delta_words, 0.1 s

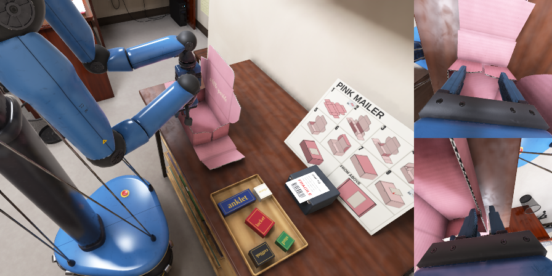R -85 692 728, -18 90 40, -92 0 -40, 29. L -58 682 856, 1 100 0, 91 -1 40, 74. Base. Camera 764, 2 76 65, 100 -3 0

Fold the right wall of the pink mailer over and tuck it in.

R right 23 up 34 near 25 tipnear 3 cw 9 tipleft 2 close 29 L right 1 down 12 away 1 tipaway 0 open 1 B500500500
